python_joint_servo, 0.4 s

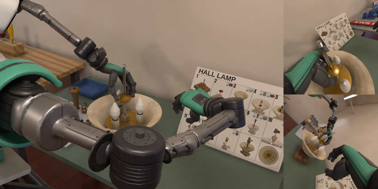R joints 83 83 -82 86 160 -69 -108, 491 -340 992, 34 47 -81, 0 87 50, 28, tips 15 25 124, 24 68 125, 6 69 125, -10 40 66, -21 39 60. L joints 128 23 -127 110 68 -28 97, 491 -67 952, -11 -38 -92, -96 26 1, 48, tips 16 -17 124, 21 -79 126, 4 -79 125, -12 -74 122, -28 -76 109. Torso joints 236. Base. Camera -201 -813 1504, 64 61 -47, 69 -72 1
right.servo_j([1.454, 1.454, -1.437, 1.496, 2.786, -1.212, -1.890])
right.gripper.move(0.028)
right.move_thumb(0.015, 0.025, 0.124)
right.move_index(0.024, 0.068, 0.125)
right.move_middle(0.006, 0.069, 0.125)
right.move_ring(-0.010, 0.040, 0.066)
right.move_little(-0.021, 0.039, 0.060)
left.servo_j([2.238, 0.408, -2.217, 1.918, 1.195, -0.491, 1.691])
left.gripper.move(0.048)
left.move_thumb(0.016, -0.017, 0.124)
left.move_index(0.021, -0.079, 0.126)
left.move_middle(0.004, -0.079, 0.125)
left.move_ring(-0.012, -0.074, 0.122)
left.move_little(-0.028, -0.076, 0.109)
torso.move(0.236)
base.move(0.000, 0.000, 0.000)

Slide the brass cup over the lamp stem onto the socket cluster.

right.servo_j([1.451, 1.452, -1.439, 1.492, 2.788, -1.212, -1.893])
right.move_index(0.024, 0.067, 0.125)
left.servo_j([2.100, 0.393, -2.229, 1.886, 0.963, -0.489, 1.832])
left.gripper.move(0.033)
left.move_thumb(0.017, -0.032, 0.122)
left.move_index(0.021, -0.068, 0.124)
left.move_middle(0.004, -0.075, 0.125)
left.move_ring(-0.012, -0.075, 0.122)
torso.move(0.237)
base.move(0.000, 0.000, -0.001)
